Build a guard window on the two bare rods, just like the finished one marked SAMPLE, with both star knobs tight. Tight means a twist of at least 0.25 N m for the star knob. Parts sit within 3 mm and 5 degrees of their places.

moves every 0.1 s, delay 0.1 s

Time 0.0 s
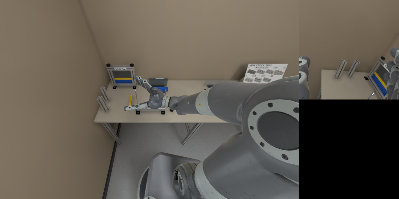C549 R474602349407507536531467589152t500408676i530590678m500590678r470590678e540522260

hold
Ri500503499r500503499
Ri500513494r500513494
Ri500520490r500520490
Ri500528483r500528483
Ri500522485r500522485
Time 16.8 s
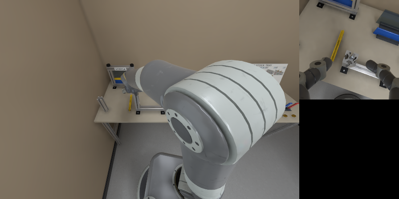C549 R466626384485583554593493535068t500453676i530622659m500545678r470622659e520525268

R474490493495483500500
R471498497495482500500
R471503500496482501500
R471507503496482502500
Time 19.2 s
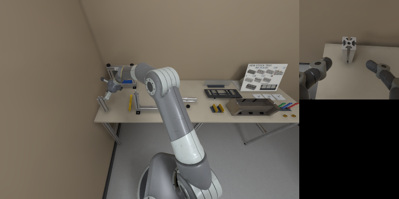C549 R407649393434575500500500600068t500453676i530622659m500545678r470622659e507558320

R497503500
R493508500
R486516500
R481523500
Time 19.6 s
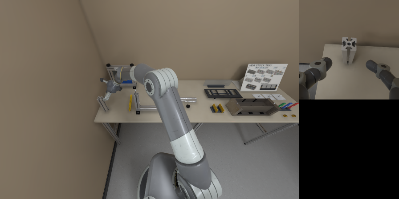C549 R405651393434575500500500600068t500453676i530622659m500545678r470622659e506559320

R477526500
R477526499t500504500i500503498m500496501r500503497
R480522499t500505500m500495501
R485517500t500509500m500492500
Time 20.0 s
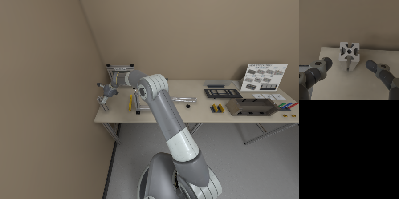C549 R395663393434575500500500600066t500454676i530623658m500543678r470622659e499568324

R489512500t500512500m500488500r500503497
R493508500t500512500m500488500
R496503500t500512500m500488500
Rt500504499i500499501m500494499r500503497
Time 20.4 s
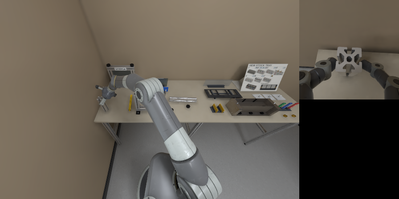C549 R391667393434575500500500600042t500466676i530624657m500531678r470621660e495574325

Rt500513496i500495505m500481494r500500499
Rt500523491i500493506m500466485r500497502
R501499500t500530488i500493506m500458479r500495504
R501493500i500492506r500495504
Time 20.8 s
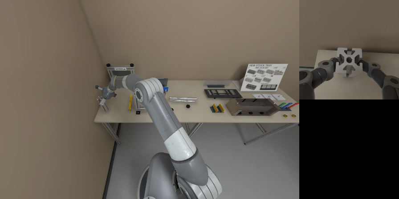C549 R390668393434575500500500600032t500470675i530619662m500526677r470615665e495574325

R500485500t500529488i500492506m500458479r500496503
R500473500t500528489i500492506m500458480r500497502
R501464499i500492505m500459480r500497502
R501468500i500492505
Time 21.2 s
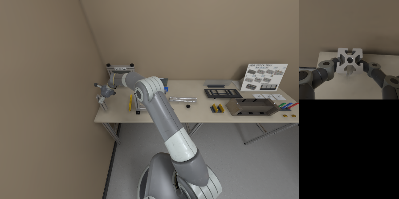C549 R391658393434575500500500600032t500471675i530609669m500526677r470609669e496569322

R501479500t500527490m500460481r500498501
R501490500i500493504r500498501
Rt500526490r500498501
Rm500461482r500496502
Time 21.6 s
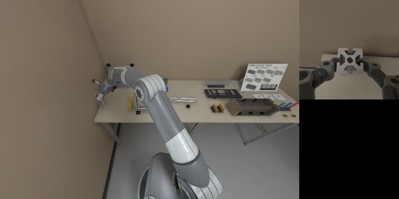C549 R391653393434575500500500600032t500471675i530602673m500526677r470607671e496567321

Ri500497501r500496502
R501498501r500496502
R505494503i500498501r500495502
R510489506500501500500i500497501m500462482
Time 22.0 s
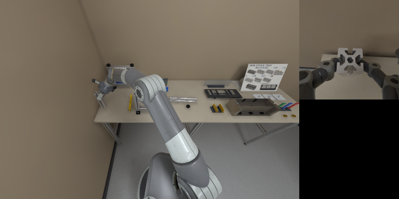C549 R391652393434575500500500600032t500471675i530598675m500526677r470602673e496567321

R520481511500503500500t500525490r500495502
R528474515500505500500r500495502
R535470517500509500500e515477489
R539469516500513500500
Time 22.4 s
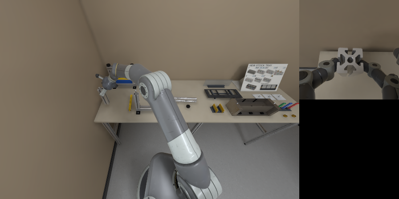C549 R400644399434575504506500600032t500471675i530595676m500526677r470596676e501562320

R540469514500515500500
R541469512500517500500
R543470511500518500500
R543471509500518499500
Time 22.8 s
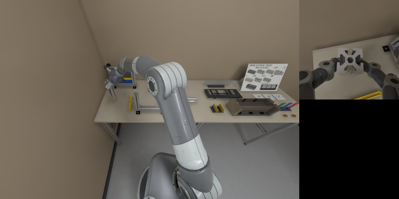C549 R418630405436574520531500595032t500471675i530595676m500526677r470595676e509549311

R544472507500518499500
R544473506500518499500
R545473505500518499500
R545474503500518499500
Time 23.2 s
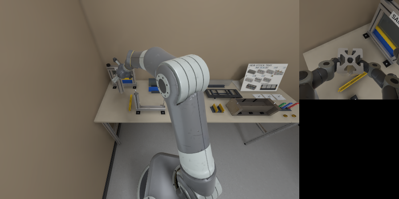C549 R438619409445575537556500583032t500471675i530595676m500526677r470595676e515538299

R545476501500518499500
R546476499500518499500
R547477498500518499500
R547478497500518499500
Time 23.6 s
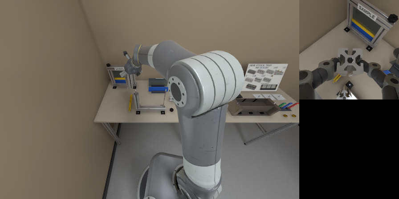C549 R461607409459575552579500562032t500471675i530595676m500526677r470595676e521529283

R547480495500518499500
R547481493500518499500
R548482492500518499500
R548482491500518499500
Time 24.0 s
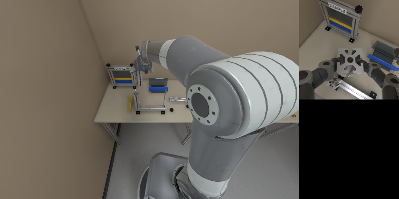C549 R482599407475575562593500538032t500471675i530595676m500526677r470595676e527525272

R548484489500518499500
R548486487500518499500
R548488486500518498500
R548489485499516498500
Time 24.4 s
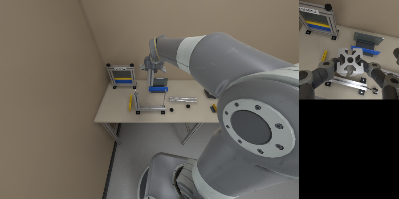C549 R501594402490575566599500515032t500471675i530595676m500526677r470595676e534523264

R546492484499512499500
R543495483500509499500
R537498484500505499500
R530501486500502499500
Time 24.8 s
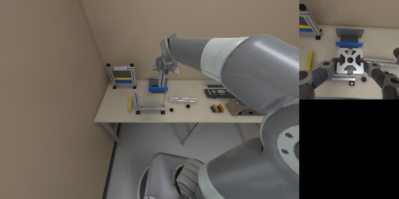C549 R523592394501575566600500498032t500471675i530595676m500526677r470595676e545522254

R519506491e513500492
R510508495
R502505497
hold
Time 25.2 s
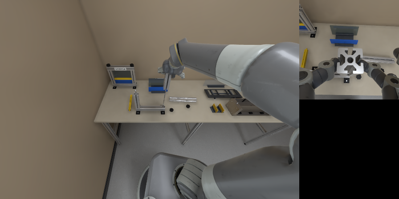C549 R528595391502575566600499498032t500471675i530595676m500526677r470595676e549522251

R500498499
hold
hold
hold
